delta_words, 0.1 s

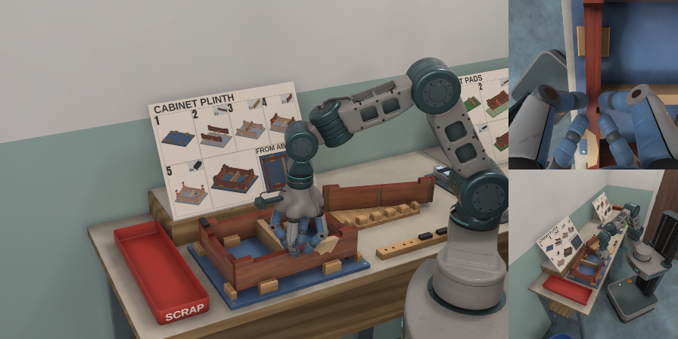R 95 798 1243, 0 100 0, 33 0 94, 25, tips 0 -22 157, 22 0 157, 0 22 157, -22 0 157. Base. Camera 885, 0 44 90, 100 1 0

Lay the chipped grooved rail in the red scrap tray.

R left 1 up 46 near 1 tipaway 0 close 24t500524486i466500477m500464476r534500476 B500500500
